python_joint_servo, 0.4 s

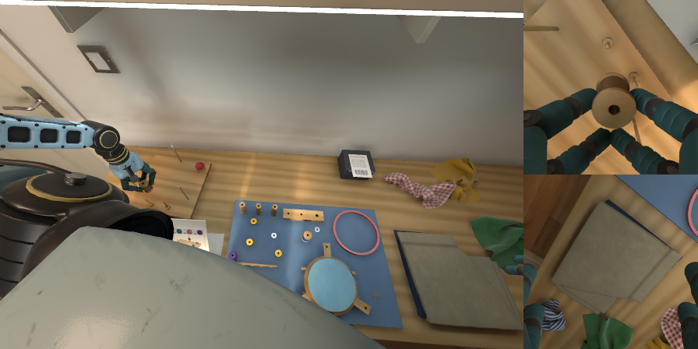R joints 85 94 -87 113 90 -88 -41, 378 -439 323, 0 0 -100, 50 87 1, 112, tips 19 -66 131, 19 66 131, -19 66 131, -19 -66 131. L joints 41 112 -89 107 97 -42 -29, 222 556 166, 0 -1 -100, -94 34 0, 22, tips 19 21 131, 19 -17 131, -19 -6 130, -19 6 130. Torso joints 845. Base. Head 29 57. Camera 113 34 751, 47 26 -84, 48 -88 0
right.servo_j([1.476, 1.642, -1.510, 1.970, 1.566, -1.531, -0.723])
right.gripper.move(0.112)
right.move_thumb(0.019, -0.066, 0.131)
right.move_index(0.019, 0.066, 0.131)
right.move_middle(-0.019, 0.066, 0.131)
right.move_ring(-0.019, -0.066, 0.131)
left.servo_j([0.720, 1.953, -1.559, 1.860, 1.691, -0.736, -0.498])
left.gripper.move(0.022)
left.move_thumb(0.019, 0.021, 0.131)
left.move_index(0.019, -0.017, 0.131)
left.move_middle(-0.019, -0.006, 0.130)
left.move_ring(-0.019, 0.006, 0.130)
torso.move(0.845)
base.move(0.000, 0.000, 0.000)
head.move(0.500, 1.000)

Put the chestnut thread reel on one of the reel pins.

left.servo_j([0.716, 1.899, -1.674, 1.711, 1.791, -0.632, -0.664])
left.gripper.move(0.007)
left.move_thumb(0.019, 0.018, 0.130)
left.move_index(0.019, -0.011, 0.129)
left.move_middle(-0.019, -0.002, 0.128)
left.move_ring(-0.019, 0.002, 0.128)
head.move(0.499, 0.998)
